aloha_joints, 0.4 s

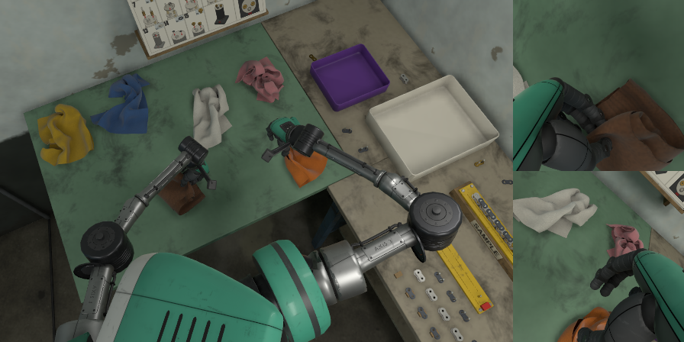R joints 41 102 -50 123 70 -42 36, 423 -391 994, 0 0 -100, 100 1 0, 46, tips 15 17 124, 24 77 125, 7 77 125, -10 41 66, -22 39 60. L joints 77 -16 -95 44 68 -80 -19, 483 -98 868, 4 68 -73, -21 72 66, 5, tips 16 -38 123, 21 -59 124, 5 -59 124, -13 -55 122, -28 -57 109. Torso joints 311. Base. Camera -27 -108 2042, 35 -16 -92, -43 -90 0
[1.348, -0.275, -1.657, 0.762, 1.193, -1.395, -0.332, 0.06, 0.016, -0.038, 0.123, 0.021, -0.059, 0.124, 0.005, -0.059, 0.124, -0.013, -0.055, 0.122, -0.028, -0.057, 0.109, 0.718, 1.783, -0.880, 2.151, 1.224, -0.733, 0.622, 0.47, 0.015, 0.017, 0.124, 0.024, 0.077, 0.125, 0.007, 0.077, 0.125, -0.010, 0.041, 0.066, -0.022, 0.039, 0.060, 0.311, 0.000, 0.000, 0.000]

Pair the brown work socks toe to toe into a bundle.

[1.352, -0.267, -1.655, 0.776, 1.193, -1.400, -0.329, 0.15, 0.015, -0.030, 0.124, 0.021, -0.064, 0.126, 0.004, -0.065, 0.125, -0.012, -0.063, 0.122, -0.028, -0.065, 0.109, 0.718, 1.783, -0.880, 2.151, 1.225, -0.734, 0.621, 0.47, 0.015, 0.016, 0.124, 0.024, 0.077, 0.125, 0.007, 0.077, 0.125, -0.010, 0.041, 0.066, -0.021, 0.039, 0.059, 0.311, 0.000, 0.000, 0.001]
